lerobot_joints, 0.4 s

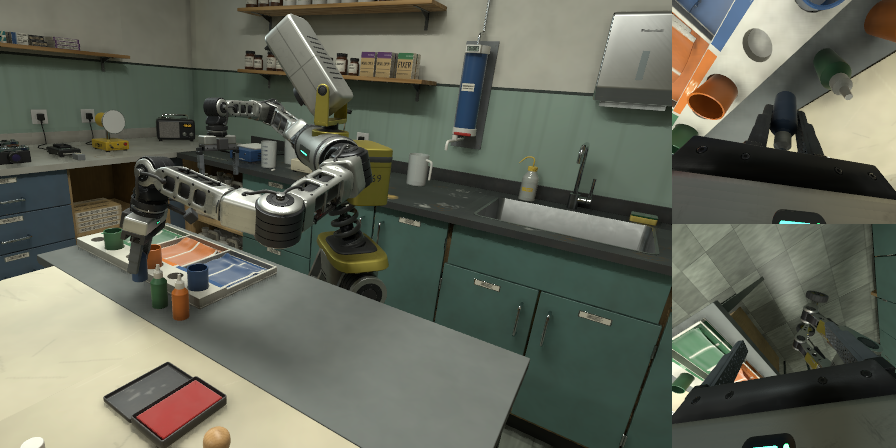R joints 137 74 -123 124 -69 92 113, 330 -290 162, -4 8 -100, -91 -41 0, 109. L joints 74 49 -69 96 74 -87 28, 520 235 73, 23 -7 -97, 28 96 0, 31. Torso joints 428. Base. Camera 380 1145 466, -30 -90 -31, -95 29 7
{"right_j1.pos": 136.7, "right_j2.pos": 73.6, "right_j3.pos": -123.2, "right_j4.pos": 123.7, "right_j5.pos": -68.8, "right_j6.pos": 91.6, "right_j7.pos": 113.1, "right_grip.pos": 99, "left_j1.pos": 74.0, "left_j2.pos": 48.7, "left_j3.pos": -69.0, "left_j4.pos": 95.8, "left_j5.pos": 73.8, "left_j6.pos": -87.4, "left_j7.pos": 27.9, "left_grip.pos": 28, "t1.pos": 428.0, "forward.pos": 0.0, "left.pos": 0.0, "turn_left.pos": 0.0}

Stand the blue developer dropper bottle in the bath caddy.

{"right_j1.pos": 136.7, "right_j2.pos": 73.6, "right_j3.pos": -123.2, "right_j4.pos": 123.7, "right_j5.pos": -68.8, "right_j6.pos": 91.6, "right_j7.pos": 113.1, "right_grip.pos": 99, "left_j1.pos": 73.8, "left_j2.pos": 50.8, "left_j3.pos": -68.2, "left_j4.pos": 103.7, "left_j5.pos": 74.5, "left_j6.pos": -89.7, "left_j7.pos": 33.4, "left_grip.pos": 24, "t1.pos": 428.0, "forward.pos": -0.2, "left.pos": 0.0, "turn_left.pos": 0.0}
